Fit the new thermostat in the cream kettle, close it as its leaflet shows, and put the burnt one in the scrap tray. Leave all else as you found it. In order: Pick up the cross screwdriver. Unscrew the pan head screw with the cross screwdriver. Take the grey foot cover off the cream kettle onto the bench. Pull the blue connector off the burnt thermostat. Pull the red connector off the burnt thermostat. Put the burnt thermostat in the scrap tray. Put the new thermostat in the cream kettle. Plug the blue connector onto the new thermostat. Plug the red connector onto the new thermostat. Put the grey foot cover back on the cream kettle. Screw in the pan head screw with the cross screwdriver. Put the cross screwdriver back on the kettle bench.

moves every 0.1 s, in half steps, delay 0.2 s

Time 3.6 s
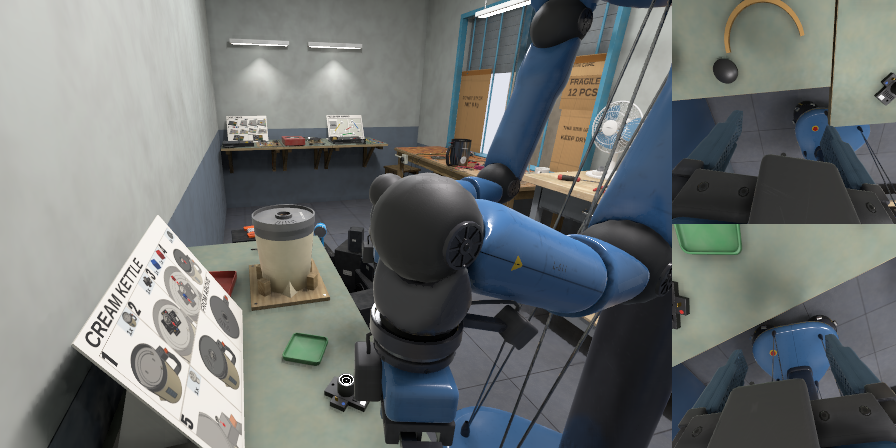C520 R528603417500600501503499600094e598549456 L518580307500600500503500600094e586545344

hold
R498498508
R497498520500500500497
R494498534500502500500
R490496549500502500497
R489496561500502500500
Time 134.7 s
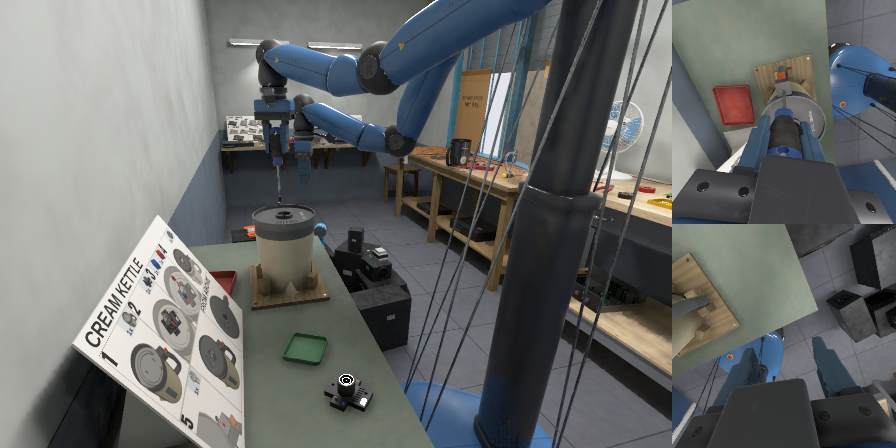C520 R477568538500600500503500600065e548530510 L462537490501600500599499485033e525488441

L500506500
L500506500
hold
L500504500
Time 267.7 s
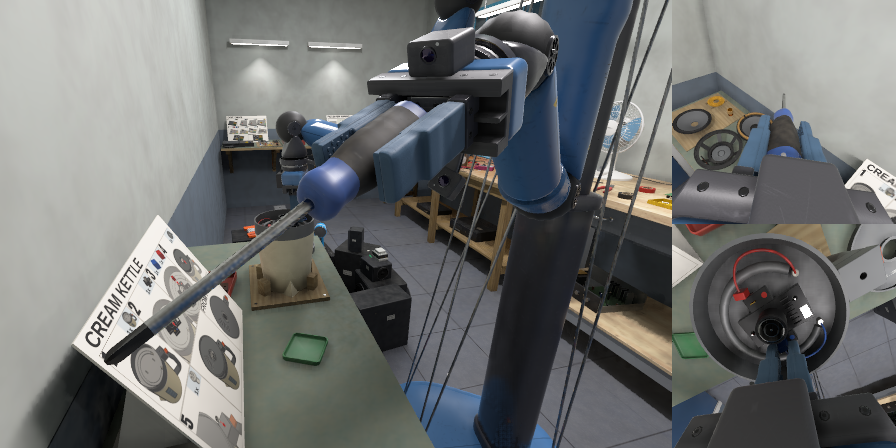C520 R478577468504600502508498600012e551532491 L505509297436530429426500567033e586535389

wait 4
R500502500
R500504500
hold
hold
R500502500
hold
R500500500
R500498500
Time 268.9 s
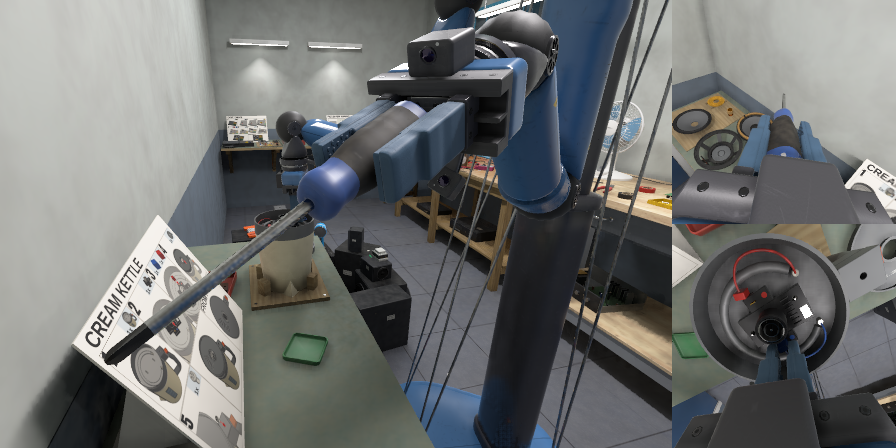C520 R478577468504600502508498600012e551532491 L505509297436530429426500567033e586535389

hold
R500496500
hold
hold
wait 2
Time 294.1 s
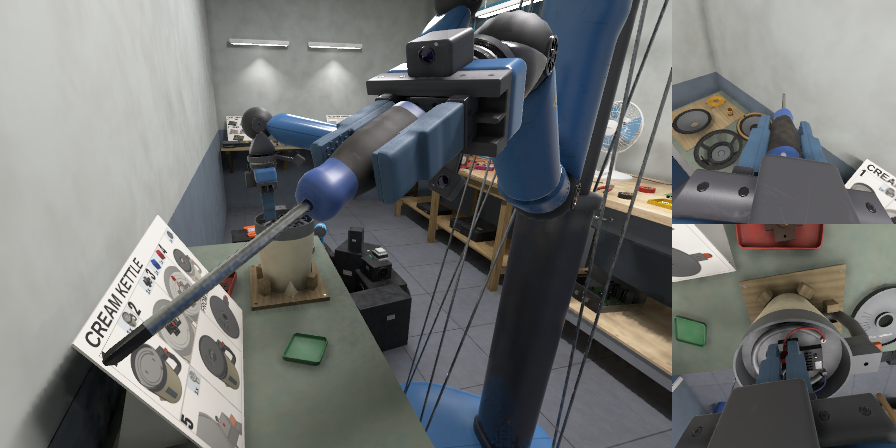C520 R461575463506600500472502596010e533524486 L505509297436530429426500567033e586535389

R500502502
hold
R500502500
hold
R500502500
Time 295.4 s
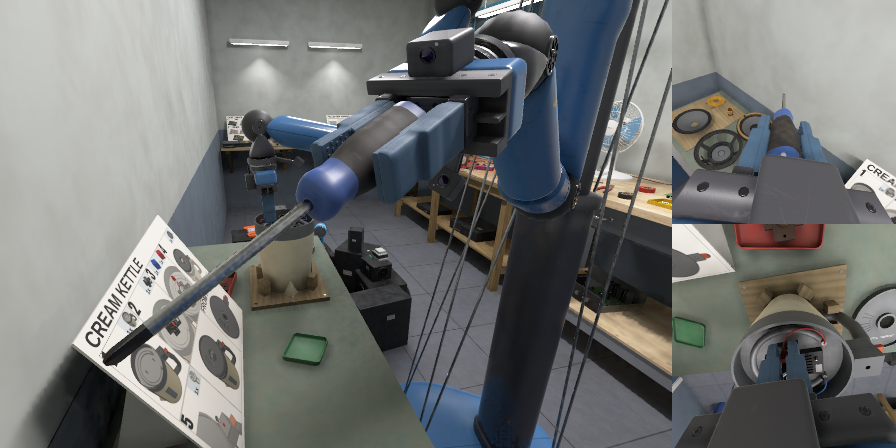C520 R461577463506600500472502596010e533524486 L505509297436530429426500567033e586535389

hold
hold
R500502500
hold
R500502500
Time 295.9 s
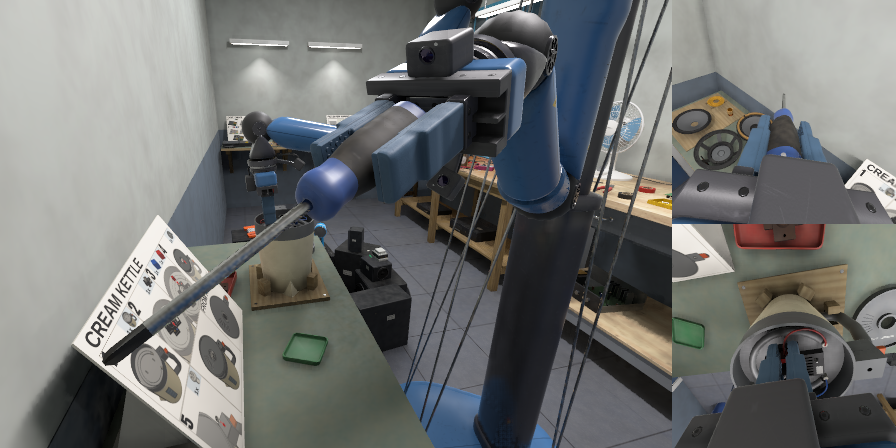C520 R461577463506600500472502596010e533524486 L505509297436530429426500567033e586535389

hold
R500502502
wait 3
R500500500
R500498500
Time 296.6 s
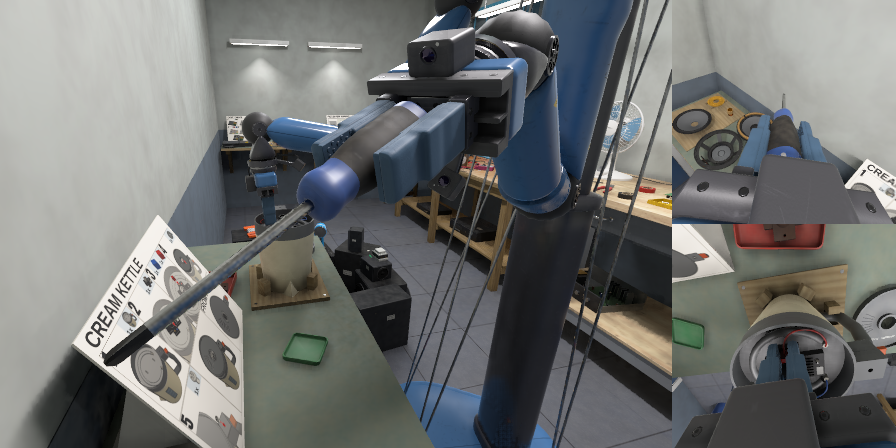C520 R461578463506600500472502596010e533524486 L505509297436530429426499567033e586535389

hold
R500496500
hold
hold
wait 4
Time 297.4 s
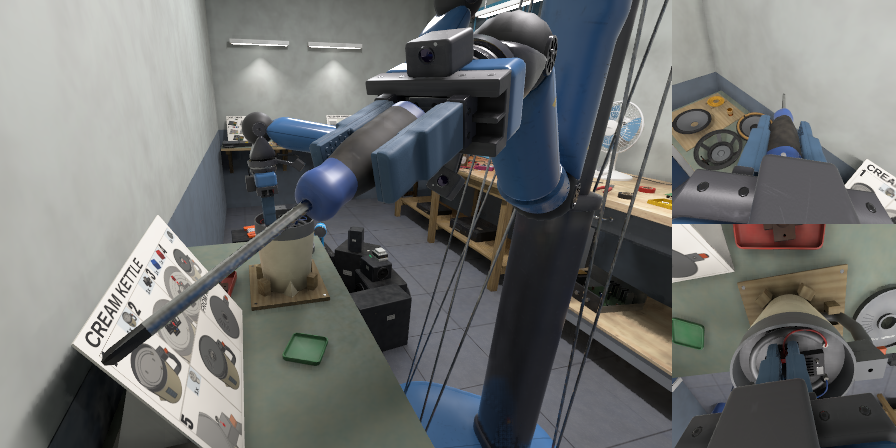C520 R460578463506600500472502596010e534524486 L504509297436530429426500567033e586535389

hold
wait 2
R500496502
R500494502
R500492500
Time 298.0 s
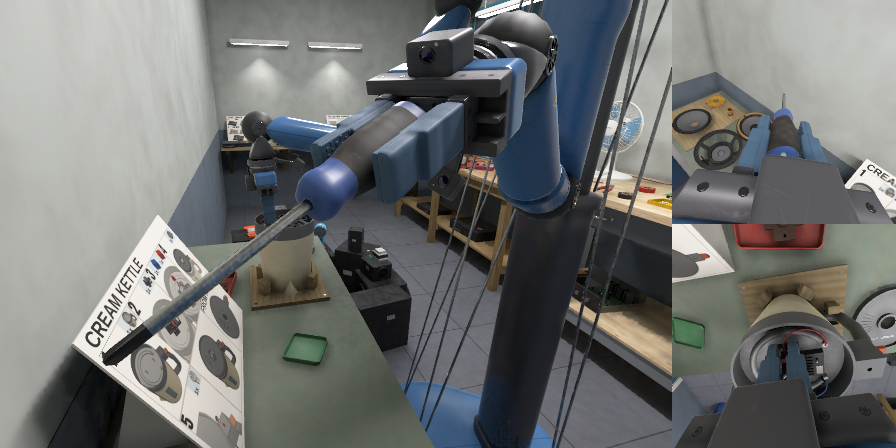C520 R460577463506600500472502596010e533524486 L505509297436530429426500567033e586535389

hold
R500496500
R502500502
hold
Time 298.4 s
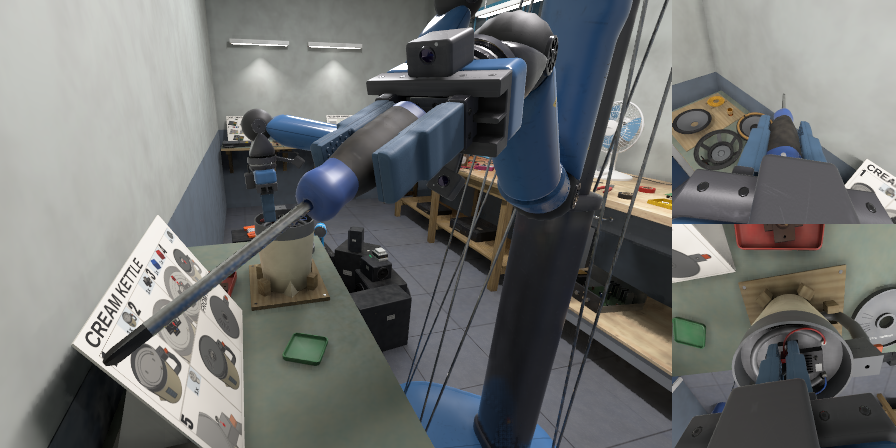C520 R460576463506600500472502596010e533524486 L505509297436530429426500567033e586535389

R500502500
R500502500
R500504500
hold
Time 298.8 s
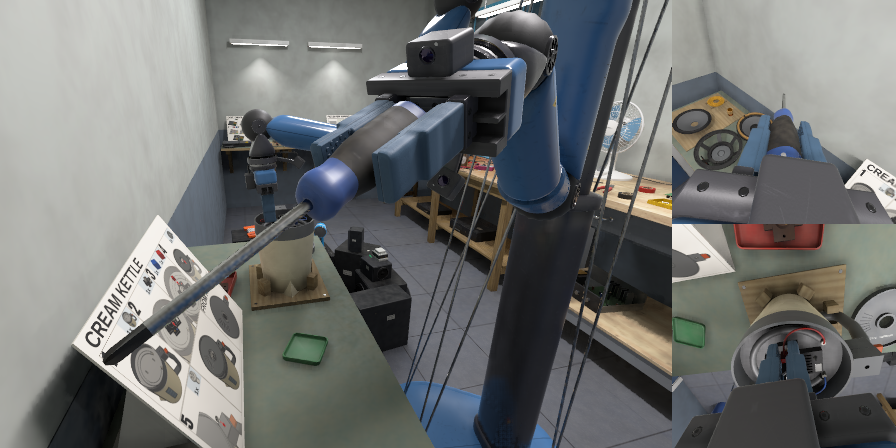C520 R460576463506600500472502596010e533524486 L505509297436530429426500567033e586535389

R500504502
hold
R502502502
R500502500
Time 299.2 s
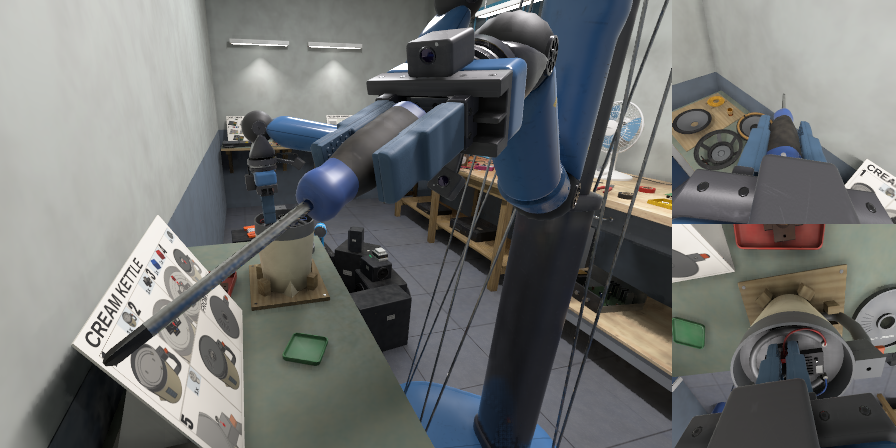C520 R460577463506600500472502596010e533524486 L505509297436530429426500567033e586535389

R500504500
hold
R502504502
hold
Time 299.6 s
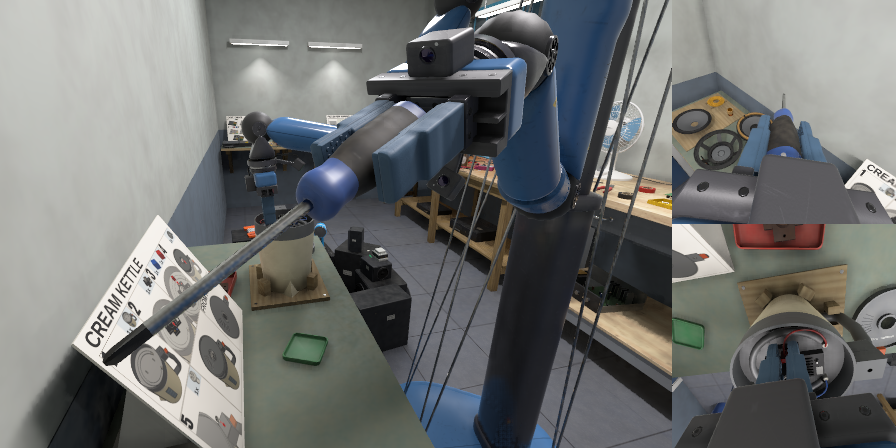C520 R460577463506600500472502596010e533524486 L505509297436530429426500567033e586535389

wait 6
R502500502
hold
hold
hold
hold
hold
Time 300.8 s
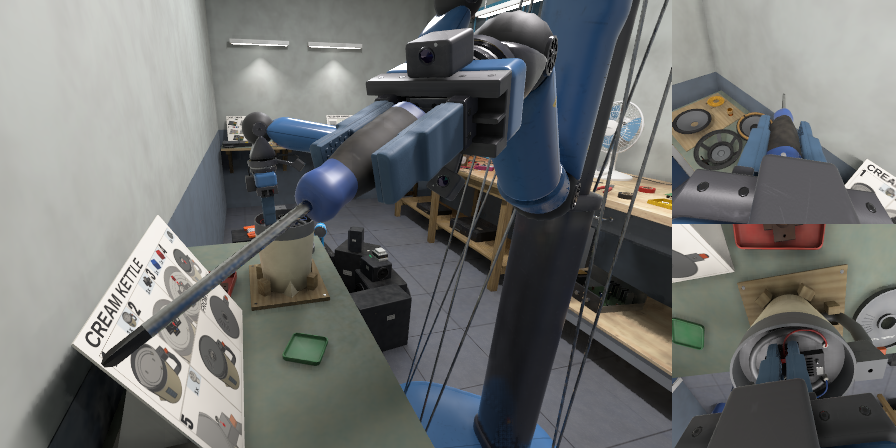C520 R460578463506600500472502596010e534524486 L504510297436530429426500567033e586535389

hold
hold
hold
hold
R502498500
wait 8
R500498500500500500514
R500500500500500500510
hold
hold
hold
hold
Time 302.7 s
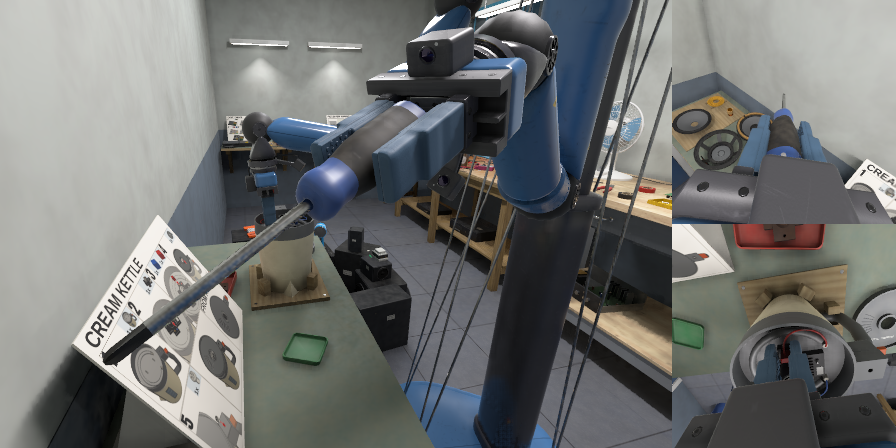C520 R461578463506600500472502596023e534524486 L505509297436530429426500567033e586535389

hold
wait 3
R502496500
R502492500
R500488500
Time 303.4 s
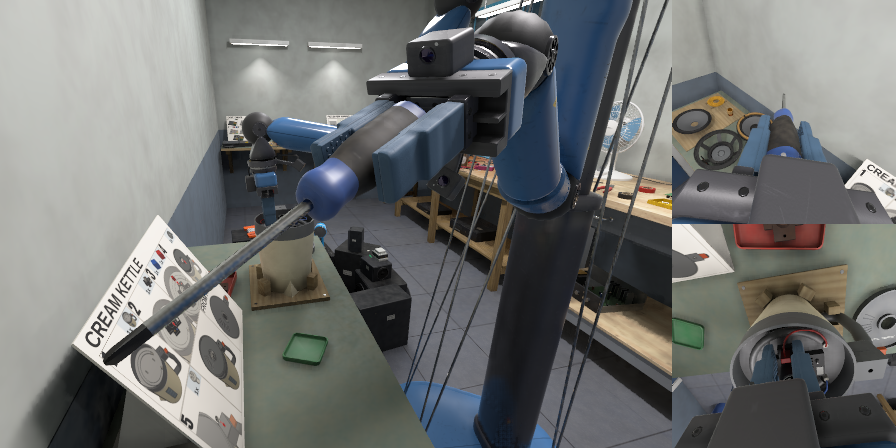C520 R461578463506600500472502596020e533524486 L505509297436530429426500567033e586535389

R500482500
R500474500500500502503
R500470500500502504500
R500468500500502506507
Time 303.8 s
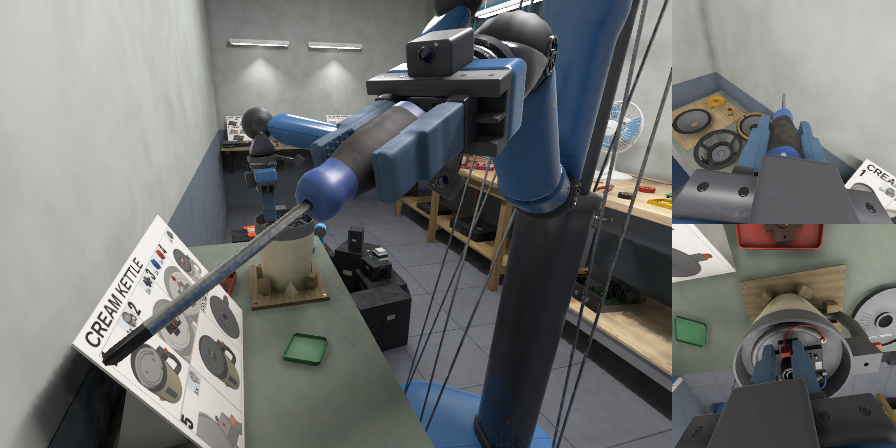C520 R461574463506600500472502596020e533524486 L505509297436530429426500567033e586535389

R500468500500502506500
R500474500500502506500
R502480502500502506500
R502488502
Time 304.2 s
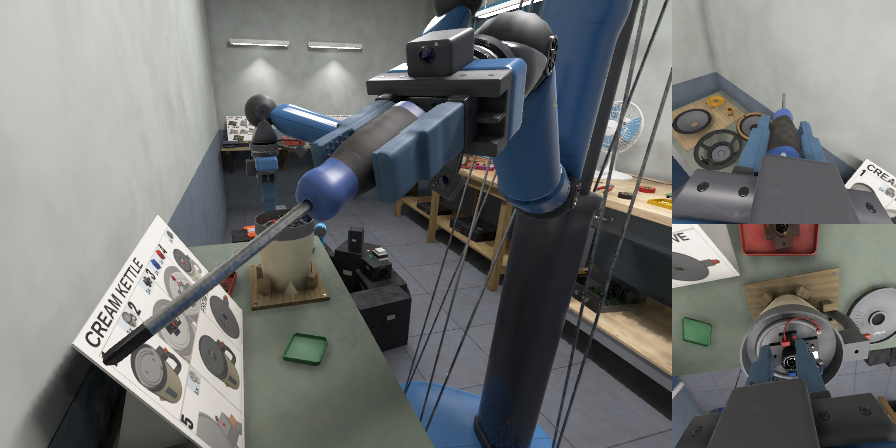C520 R460568463502600500473501596027e535525486 L505509297436530429426500567033e586535389

hold
R500498500502500500503
hold
hold
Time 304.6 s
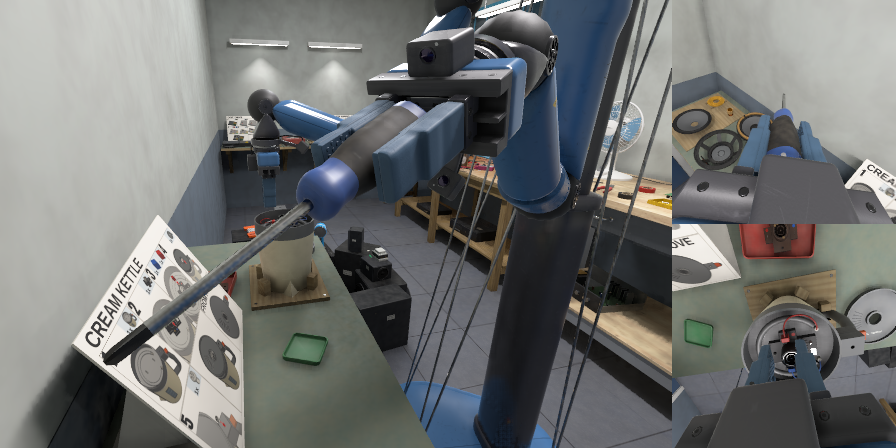C520 R461565463499600500474500596027e536525486 L505509297436530429426500567033e586535389

hold
hold
hold
R501500512
R499500528498500500505
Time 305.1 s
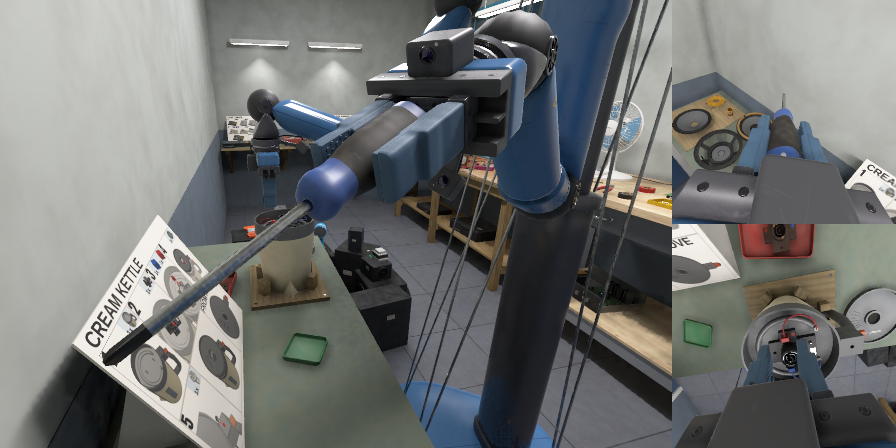C520 R461565463499600501474499596030e535525486 L505509297436530429426500567033e586535389

R500498544
R501496558500500500506
R503496574
R506496584500502500505
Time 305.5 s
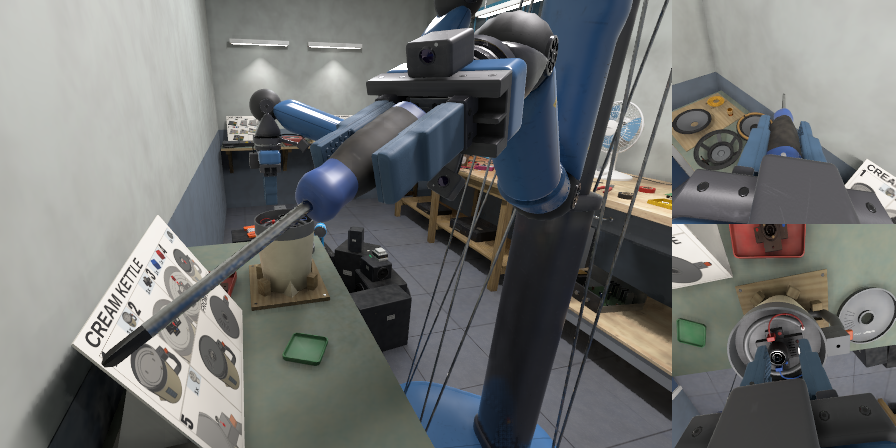C520 R461565470499600500474500596041e536526488 L504510297436530429426500567033e586535389

R508496590
R504496594502500500504
R502500594
R502504592500500500504
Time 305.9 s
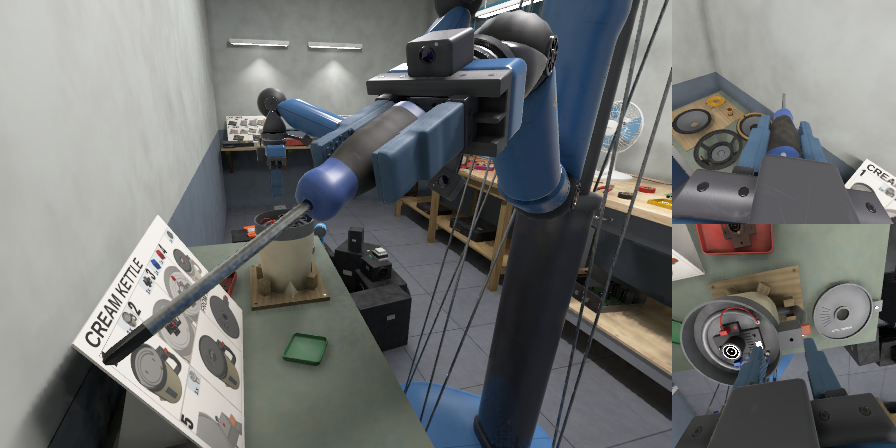C520 R462564489499600500474500597051e538527495 L505509297436530429426500567033e586535389

R504504590500500500500
R506504588502500500504
R506504586
R504508582
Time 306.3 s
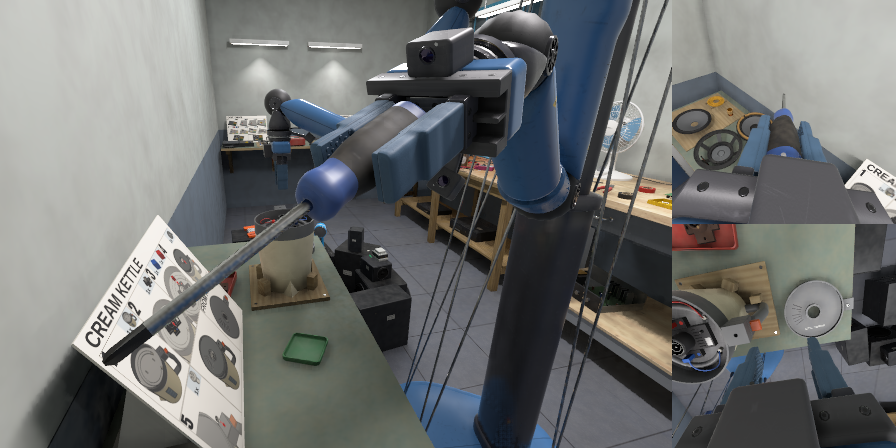C520 R462565509499600500474500597058e539528501 L504509297436530429426500567033e586535389

R505532568
R506558550
R507576526
R506586508
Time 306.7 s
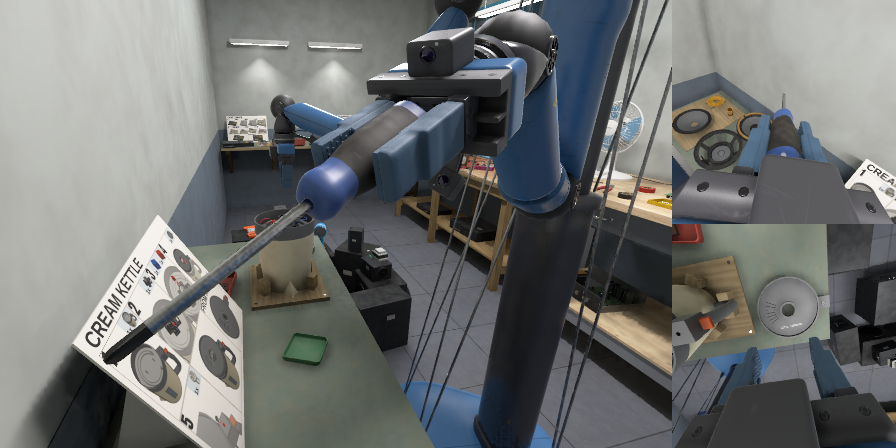C520 R463570525499600500474500597058e539527507 L505509297436530429426500567033e586535389

R504590500
R502588498
R502590498
R502588498
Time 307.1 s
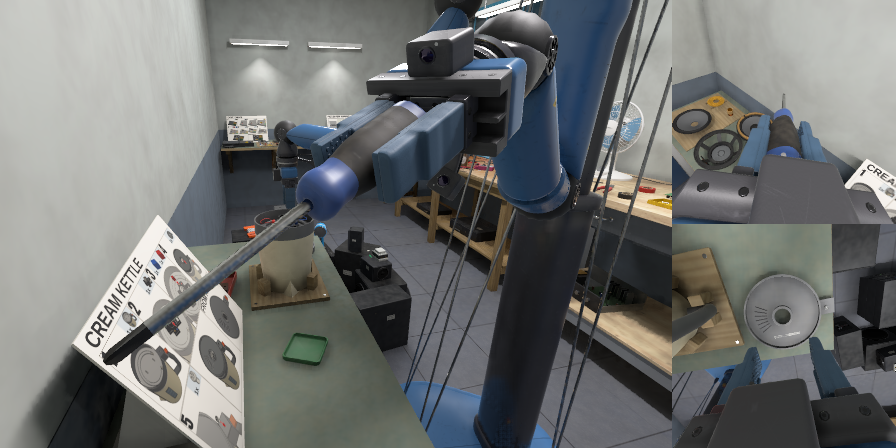C520 R464589528499600500474500597058e541528507 L505509297436530429426500567033e586535389

R502576498
R502562498
R502546498
R502530498
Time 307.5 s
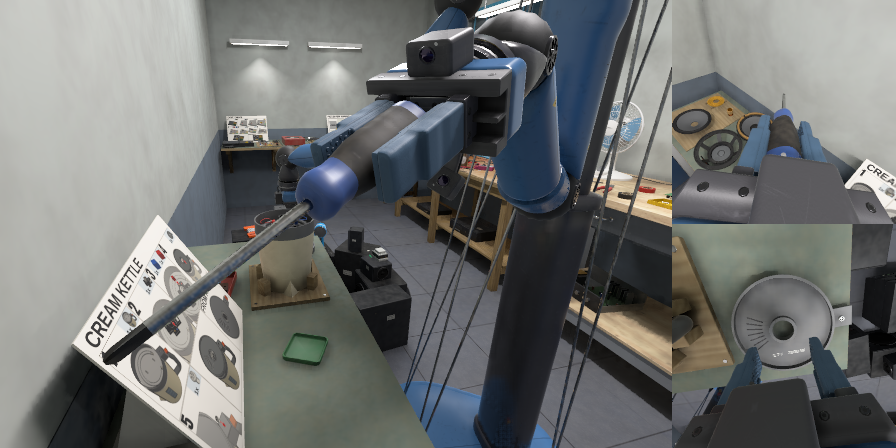C520 R465608527499600500474499597058e540527508 L504509297436530429426500567033e586535389

R502514498
R500504498
R500500500
hold
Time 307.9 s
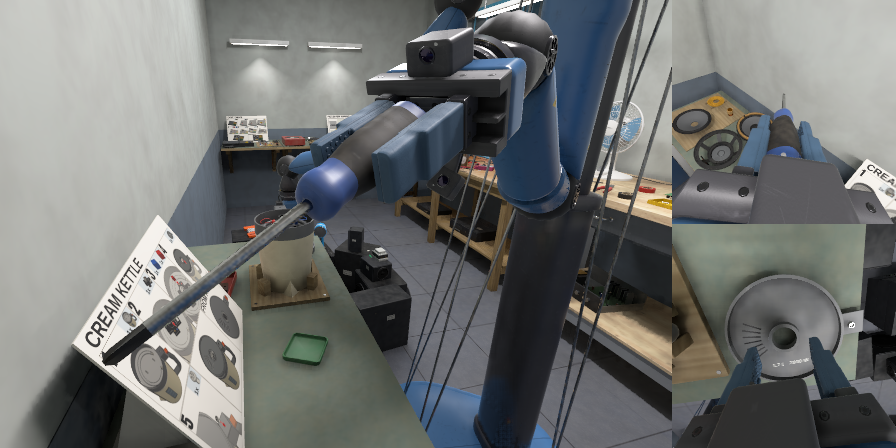C520 R465613527499600501474499597058e538527508 L505509297436530429426500567033e586535389

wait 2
R500506500
R500512498
R498516500
R498520502
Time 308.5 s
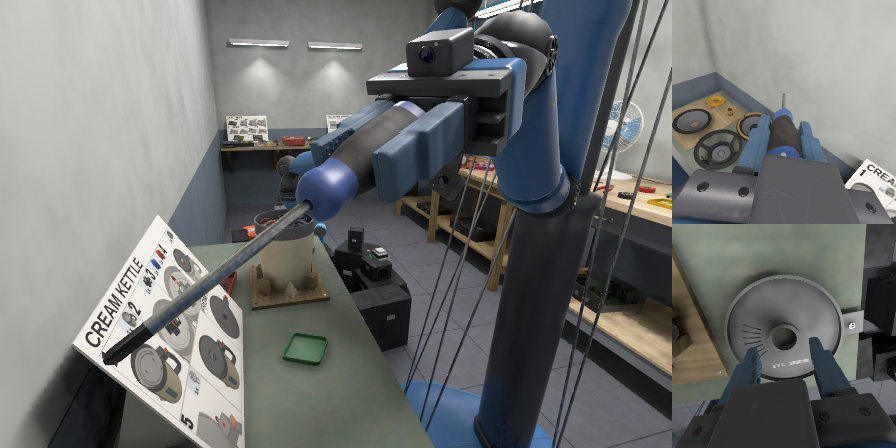C520 R465614527499600501474499597058e537526508 L505509297436530429426500567033e586535389

R498522502
R498522500
R498518498
R500512498
